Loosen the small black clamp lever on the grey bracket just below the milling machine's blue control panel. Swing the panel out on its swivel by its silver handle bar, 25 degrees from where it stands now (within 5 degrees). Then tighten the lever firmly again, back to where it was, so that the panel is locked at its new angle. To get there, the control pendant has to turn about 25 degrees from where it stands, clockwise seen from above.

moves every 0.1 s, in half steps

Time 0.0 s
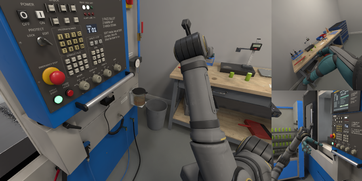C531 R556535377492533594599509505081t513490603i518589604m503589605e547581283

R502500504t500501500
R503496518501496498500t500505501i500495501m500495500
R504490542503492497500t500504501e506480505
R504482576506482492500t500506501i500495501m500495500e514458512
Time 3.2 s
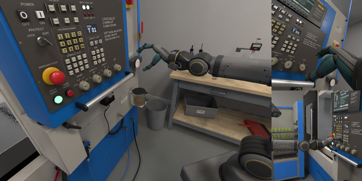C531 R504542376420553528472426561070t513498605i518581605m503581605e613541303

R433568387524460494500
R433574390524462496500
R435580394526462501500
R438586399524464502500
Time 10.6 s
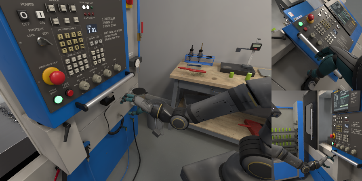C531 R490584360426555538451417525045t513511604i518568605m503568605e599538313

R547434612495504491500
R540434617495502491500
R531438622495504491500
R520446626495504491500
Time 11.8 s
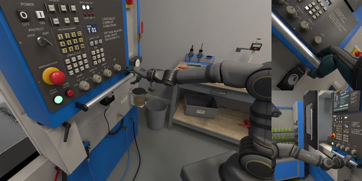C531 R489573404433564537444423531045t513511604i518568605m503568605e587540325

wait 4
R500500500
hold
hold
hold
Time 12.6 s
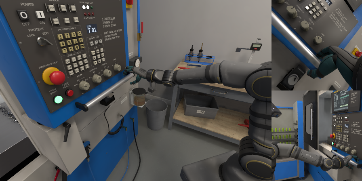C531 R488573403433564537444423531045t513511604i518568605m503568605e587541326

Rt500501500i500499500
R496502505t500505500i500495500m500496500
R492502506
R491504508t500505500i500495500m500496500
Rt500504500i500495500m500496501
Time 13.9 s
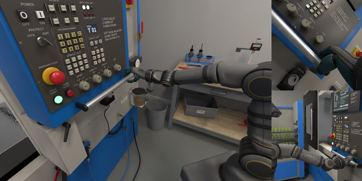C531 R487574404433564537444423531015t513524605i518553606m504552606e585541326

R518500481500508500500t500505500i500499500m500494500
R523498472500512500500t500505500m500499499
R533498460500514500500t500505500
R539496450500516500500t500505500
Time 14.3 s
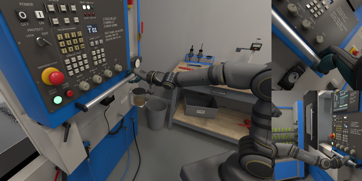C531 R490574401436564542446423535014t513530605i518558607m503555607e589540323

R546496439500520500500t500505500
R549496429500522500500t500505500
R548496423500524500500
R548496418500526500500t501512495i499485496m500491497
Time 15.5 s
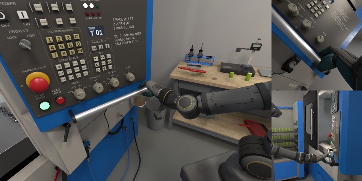C531 R506575370454564562462423552003t514536603i518552605m503550605e610540305

R512494476
R510492485500504500500
hold
hold
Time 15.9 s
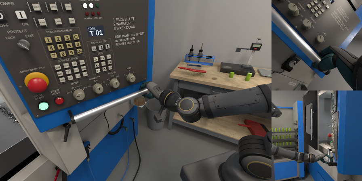C531 R506575368456565562462424553002t514536603i518552605m503549605e611540304

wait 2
R506492499t501516493i499488496m500495498
R506492502t500501500i500499500m500499500
R506492502502498501500t500499500i500501500m500501500
R507492501t500499500i500501500m500502500
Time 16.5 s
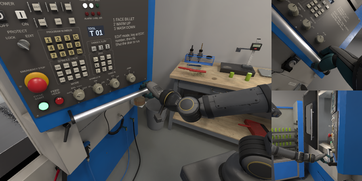C531 R507575368456565562462424552007t514533604i518554606m503551606e611540304

R511486491t500500499i500501500m500502499
R516478477t500499499i500502500m500502499
R518472453502496501500t499490500i500508500m500508499
R517468426503492505500t499482499i500513499m501512498
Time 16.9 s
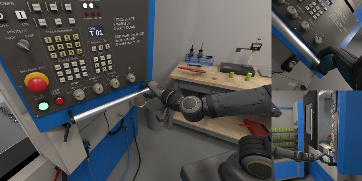C531 R508573366455564562462423552020t514527604i518561606m503560607e614541302

R507480399505486507500t499475498i499518498m501515497
R489502389508480509500t499477499i499520498m501519497
R467524389508478509500t500482500i500516500m500516500
R451540394508476509500i500507501m500508501
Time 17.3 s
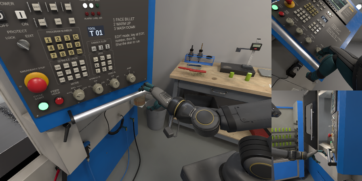C531 R507571348447560560461420545066t513502604i518582605m504579604e619543300

R437550401508476509500i500499501
R429556410508478509500
R421560416505478509500i500497500
R415562424505478509500
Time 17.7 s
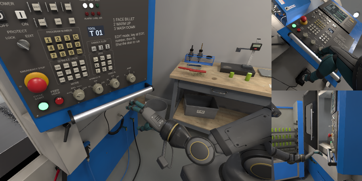C531 R496580332437554556460416536071t513498604i518581606m504581605e606539305

R410562433505478509500
R405562439506478508500
R401562446506478508500
R397560455507478511500e358546551
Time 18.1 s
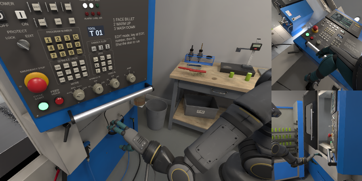C531 R480590321428549549460413529071t513498604i518581605m504581605e583540316

R390558466507478511500
R386554475508476509500
R381546489508478509500
R379538501506482508500
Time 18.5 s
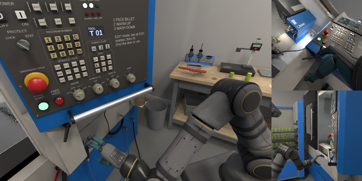C531 R461599315420543542462410521071t513498604i518581605m504581605e562551321

R389528511
R401520519503492503500
R424510522
R445502522
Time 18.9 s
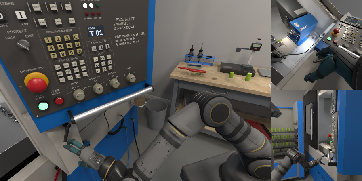C531 R444603317417541539463409517071t513498604i518581605m504581605e551561323

R469498516
hold
hold
hold
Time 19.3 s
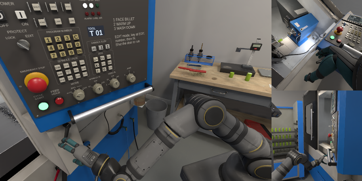C531 R440603318417541538463409517071t513498604i518581605m504581605e549563324

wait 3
R502498504
hold
hold
R494498508
R484498513500502500500
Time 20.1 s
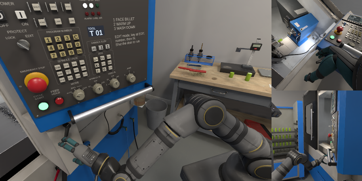C531 R439603319417541538463409517071t513498604i518581605m504581605e549563324

R475500521
R472504524
R481514526
R494524526499500502500
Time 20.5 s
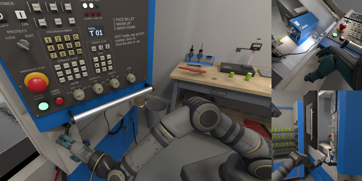C531 R435604323417541539463409517071t513498604i518581605m504581605e547566324

R507530529
R516530531
R519526537
R522522542m498497501
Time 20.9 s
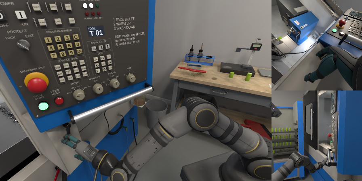C531 R437609327417540539463408517072t513498604i518581605m505584605e546567326

R524514543m498496501
R524508546m497495501
R525498545
R522492542m497495500
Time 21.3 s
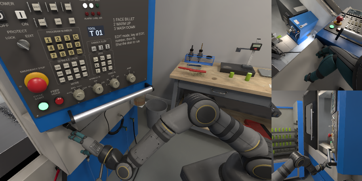C531 R440610333417540539463409516070t513498604i518581605m505580606e548565329

R517488535m497497500
R514486527
Rm497501500
Rm496504500
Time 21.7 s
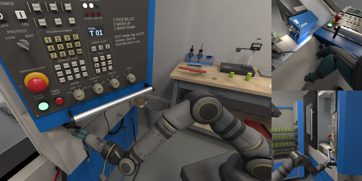C531 R442609335417541538463409516067t513498604i518581605m505574606e550563330

Rm496506499
Rm495507499
Rm495509499
Rm494510499
R506494508m494511499
R512500495m493511498
R528502482m493512498
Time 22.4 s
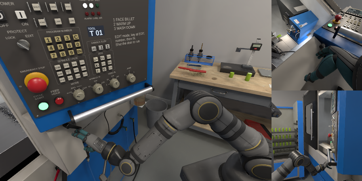C531 R443610334417541539462409516070t513498604i518581605m503579605e550563330

R549500473m493511498
R571498471
R591500469m501499500
R601500472m505494501
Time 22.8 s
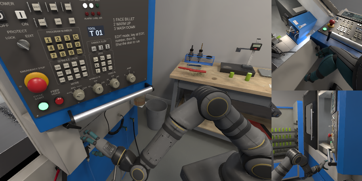C531 R454610330417541539463409517073t513498604i518581605m499587604e554559328

R603498477
R594498484m503496501
R576498490
R552500497
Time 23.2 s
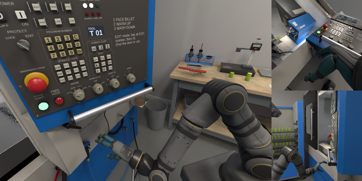C531 R468610327417541538463409517071t513498604i518581605m503582605e561552326

R530500499
hold
hold
hold
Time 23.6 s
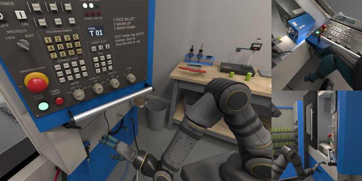C531 R471610327417541539463409517071t513498604i518581605m503581605e562551326

hold
hold
hold
hold
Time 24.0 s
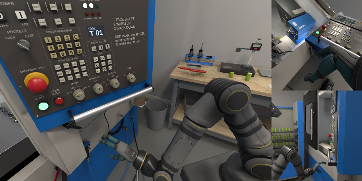C531 R471610326417541539463409517071t513498604i518581605m503581605e562551326

hold
hold
hold
hold
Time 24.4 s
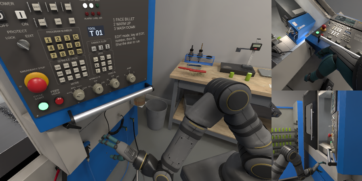C531 R471610326417541539463409517071t513498604i518581605m503581605e562551326

done
